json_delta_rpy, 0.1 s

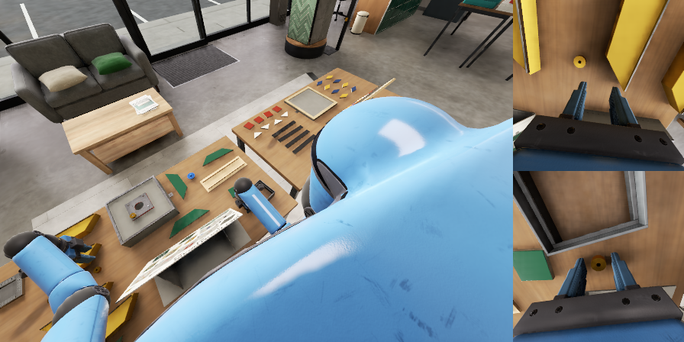R 363 -219 17, 0 0 -100, -100 0 0, 44. L 608 409 83, 0 0 -100, 100 0 0, 40. Base. Camera 83 -46 854, 41 -36 -84, -66 -75 0

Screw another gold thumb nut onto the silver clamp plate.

{"right": {"grip": 0.04}}
